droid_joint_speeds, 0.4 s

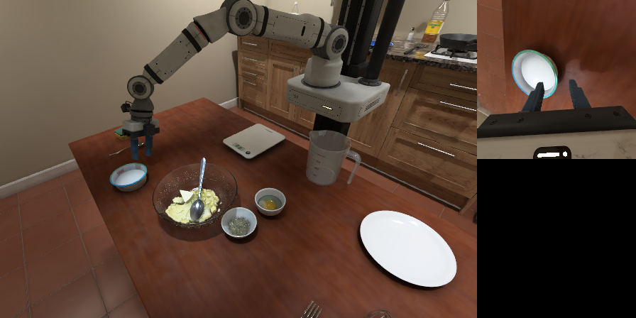R joints 17 69 53 17 43 42, 821 -183 76, 32 12 -94, -88 -32 -34, 44. Torso joints 530. Camera 964 516 532, -50 -61 -62, -76 65 -3

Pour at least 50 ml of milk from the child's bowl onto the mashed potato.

[-0.03, 0.23, -0.22, -0.02, -0.03, 0.03, 0.68, 0.000]
